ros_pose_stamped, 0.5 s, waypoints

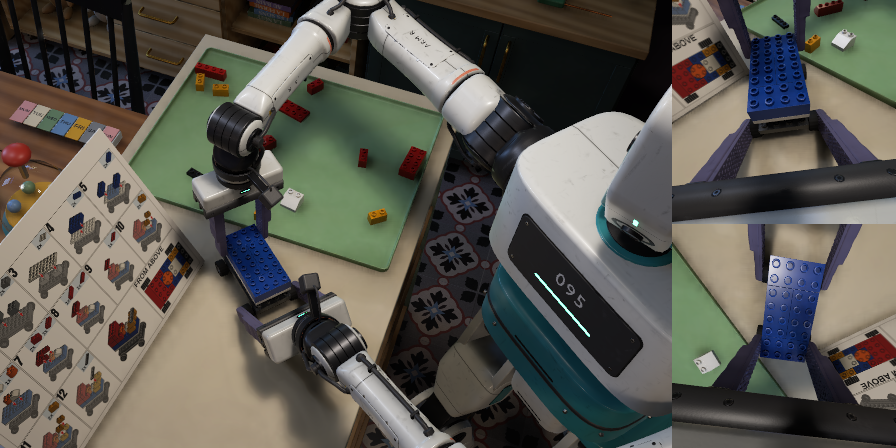R 371 -429 78, 1 0 -100, 100 -2 1, 63. L 372 -329 20, 0 -77 -64, -100 1 0, 89. Base. Camera 658 230 1110, -34 -48 -81, -85 52 5
right_pose: {position: {x: 0.3705, y: -0.4293, z: 0.0778}, orientation: {x: 0.712, y: 0.702, z: 0.003, w: 0.003}}
right_gripper: {position: 0.0626}
left_pose: {position: {x: 0.3720, y: -0.3290, z: 0.0201}, orientation: {x: 0.639, y: -0.643, z: 0.298, w: 0.299}}
left_gripper: {position: 0.0894}
base: {forward: 0.0000, left: 0.0000, turn_left: 0.000}

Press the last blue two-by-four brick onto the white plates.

right_pose: {position: {x: 0.3694, y: -0.4309, z: 0.0716}, orientation: {x: 0.716, y: 0.698, z: 0.000, w: 0.001}}
right_gripper: {position: 0.0526}
left_pose: {position: {x: 0.3720, y: -0.3305, z: 0.0203}, orientation: {x: 0.639, y: -0.644, z: 0.298, w: 0.298}}
left_gripper: {position: 0.0797}
base: {forward: -0.0006, left: 0.0000, turn_left: 0.000}
